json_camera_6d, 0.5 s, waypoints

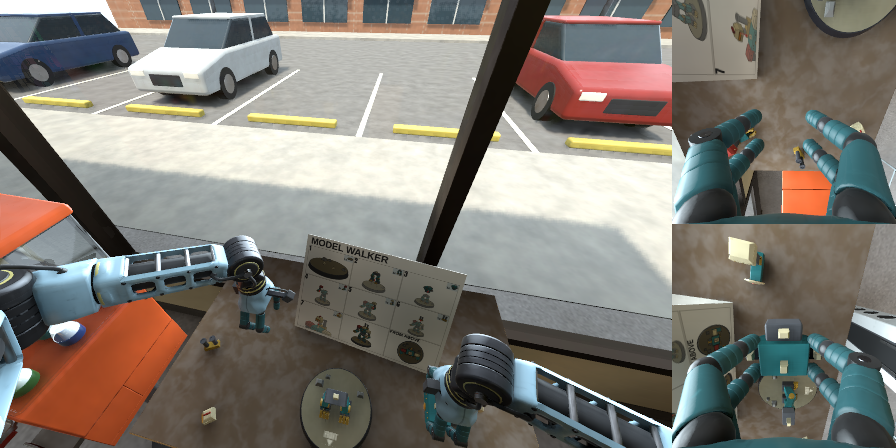R 204 364 493, -1 74 67, -20 65 -73, 48, tips 19 -32 131, 19 32 131, -19 32 131, -19 -32 131. L -180 230 627, 0 74 67, -21 66 -72, 45, tips 19 30 131, 19 -31 131, -19 -31 131, -19 30 131. Base. Head 6 42. Camera 1599, 0 -74 -67
{"right": {"position": [0.204, 0.364, 0.493], "rotation": [0.980, 0.137, -0.142, -0.197, 0.655, -0.730], "gripper": 0.048, "thumb": [0.019, -0.032, 0.131], "index": [0.019, 0.032, 0.131], "middle": [-0.019, 0.032, 0.131], "ring": [-0.019, -0.032, 0.131]}, "left": {"position": [-0.180, 0.230, 0.627], "rotation": [0.978, 0.140, -0.153, -0.208, 0.657, -0.725], "gripper": 0.045, "thumb": [0.019, 0.030, 0.131], "index": [0.019, -0.031, 0.131], "middle": [-0.019, -0.031, 0.131], "ring": [-0.019, 0.030, 0.131]}, "base": [0.000, 0.000, 0.000], "head": [0.102, 0.730]}

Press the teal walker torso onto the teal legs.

{"right": {"position": [0.066, 0.346, 0.486], "rotation": [0.641, -0.498, 0.584, 0.768, 0.431, -0.474], "gripper": 0.033, "thumb": [0.019, -0.019, 0.128], "index": [0.019, 0.009, 0.125], "middle": [-0.019, 0.009, 0.125], "ring": [-0.019, -0.009, 0.125]}, "left": {"position": [-0.180, 0.230, 0.628], "rotation": [0.978, 0.140, -0.154, -0.208, 0.657, -0.725], "gripper": 0.045, "thumb": [0.019, 0.030, 0.131], "index": [0.019, -0.031, 0.131], "middle": [-0.019, -0.030, 0.132], "ring": [-0.019, 0.030, 0.131]}, "base": [0.000, 0.000, 0.000], "head": [0.102, 0.730]}
